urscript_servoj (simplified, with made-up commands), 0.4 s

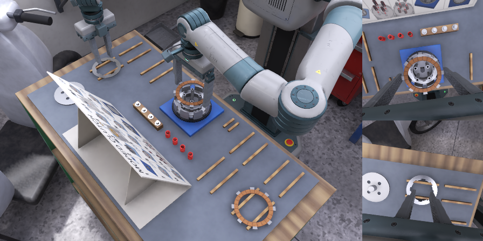R joints 78 55 -82 104 -97 90 -41, 590 -340 75, 0 0 -100, -100 1 0, 40. L joints 82 21 -83 117 84 -97 95, 487 26 113, 0 1 -100, 0 -100 -1, 121. Torso joints 729. Camera 977 531 909, -39 -45 -81, -75 66 -1
right: servoj([1.3613, 0.9550, -1.4311, 1.8141, -1.6983, 1.5669, -0.7138])
right: rq_move(176)
left: servoj([1.4236, 0.3653, -1.4549, 2.0341, 1.4711, -1.6940, 1.6589])
left: rq_move(13)
set_torso([0.729])

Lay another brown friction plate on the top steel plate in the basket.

right: servoj([1.3610, 0.9555, -1.4309, 1.8135, -1.6980, 1.5663, -0.7149])
left: servoj([1.3995, 0.3661, -1.4709, 2.0315, 1.4372, -1.6774, 1.6540])
left: rq_move(16)
